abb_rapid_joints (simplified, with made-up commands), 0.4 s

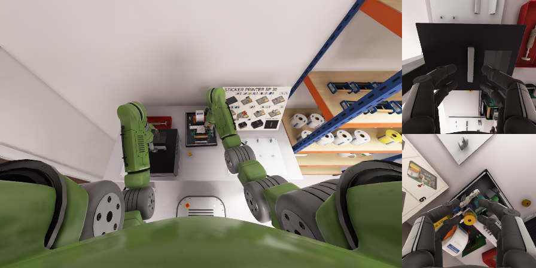R joints -15 18 28 57 133 130 3, 566 -70 115, -1 0 -100, -81 58 0, 32, tips 18 -24 147, 18 24 147, -18 24 147, -18 -24 147. L joints 10 -37 79 72 118 151 -72, 409 253 188, 0 0 -100, 100 0 0, 46, tips 18 31 147, 18 -31 147, -18 -31 146, -18 31 147. Torso joints 848. Base. Head 0 60. Camera 100 1 827, 50 0 -87, 0 -100 0
T_ROB_R: MoveAbsJ [-14.7,17.8,28.0,57.5,132.8,130.3,2.9], v10, fine, tool0;
T_ROB_R: g_MoveTo 31.9;
T_ROB_R: Set_thumb [18.4,-23.8,146.5];
T_ROB_R: Set_index [18.4,24.1,146.6];
T_ROB_R: Set_middle [-18.4,24.3,146.9];
T_ROB_R: Set_ring [-18.4,-24.3,146.6];
T_ROB_L: MoveAbsJ [9.5,-37.4,79.1,72.3,117.7,150.6,-71.6], v10, fine, tool0;
T_ROB_L: g_MoveTo 46.0;
T_ROB_L: Set_thumb [18.5,31.0,146.6];
T_ROB_L: Set_index [18.4,-31.1,146.6];
T_ROB_L: Set_middle [-18.4,-31.3,146.4];
T_ROB_L: Set_ring [-18.4,31.2,146.6];
Set_torso [847.5];
Set_base [0.0,0.0,0.0];
Set_head [0.1,60.0];

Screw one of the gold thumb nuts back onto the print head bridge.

T_ROB_R: MoveAbsJ [-14.1,18.5,29.2,54.6,134.1,128.8,-14.5], v30, fine, tool0;
T_ROB_R: g_MoveTo 31.5;
T_ROB_R: Set_thumb [18.4,-24.0,146.6];
T_ROB_R: Set_index [18.4,24.0,146.7];
T_ROB_R: Set_middle [-18.4,24.5,146.8];
T_ROB_R: Set_ring [-18.4,-23.4,146.6];
T_ROB_L: g_MoveTo 46.3;
T_ROB_L: Set_thumb [18.5,30.3,146.5];
T_ROB_L: Set_index [18.4,-30.6,146.0];
T_ROB_L: Set_middle [-18.4,-31.6,146.4];
T_ROB_L: Set_ring [-18.4,31.6,146.5];
Set_base [-0.1,0.1,0.0];
